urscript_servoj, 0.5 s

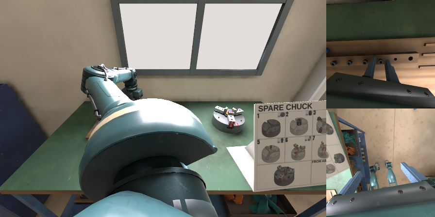R joints 107 18 -73 76 -79 115 -117, 475 -74 332, 0 0 -100, 0 -100 0, 110. L joints 83 120 -106 52 108 -74 -8, -8 789 47, 1 1 -100, 89 -45 1, 26. Torso joints 361. Base. Head 80 34. Camera 45 87 488, 15 82 -56, 98 -18 0
servoj([1.8639, 0.3127, -1.2666, 1.3308, -1.3719, 2.0100, -2.0352]) # right
rq_move(0) # right
servoj([1.4411, 2.0962, -1.8565, 0.9134, 1.8847, -1.2918, -0.1371]) # left
rq_move(195) # left
set_torso([0.361])
set_base([0.000, 0.000, 0.0000])
set_head([1.3905, 0.5897])

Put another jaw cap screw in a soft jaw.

servoj([1.4403, 2.0950, -1.8561, 0.9127, 1.8848, -1.2930, -0.1372]) # left
rq_move(235) # left
set_base([0.000, 0.000, 0.0001])
set_head([1.3893, 0.5895])
